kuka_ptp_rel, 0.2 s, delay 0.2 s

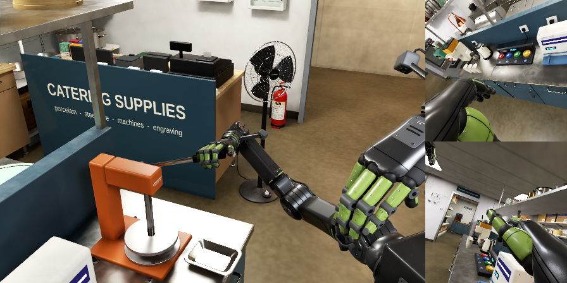R joints -5 68 68 64 132 -103 -36, 284 -575 355, 44 70 -56, 59 25 77, 0, tips 68 94 80, 23 81 105, 5 85 111, -14 78 106, -32 69 91. L joints 162 2 -87 49 116 -115 54, 294 -6 643, 0 0 -100, -100 0 0, 96, tips 15 12 123, 21 -106 124, 4 -106 125, -13 -107 122, -28 -104 102. Torso joints 420. Camera 653 301 970, -33 -82 -47, -93 37 0

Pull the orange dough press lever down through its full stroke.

R: PTP_REL {A1 -0.08, A2 -0.19, A3 0.13, A4 -0.12, A5 -0.60, A6 -0.83, A7 -1.33}
R: SET_thumb({thumb_x -3.4, thumb_y 1.5, thumb_z -0.2})
L: PTP_REL {A1 -0.01, A2 -0.06, A3 -0.01, A4 -0.07, A5 -0.01, A6 0.00, A7 -0.02}
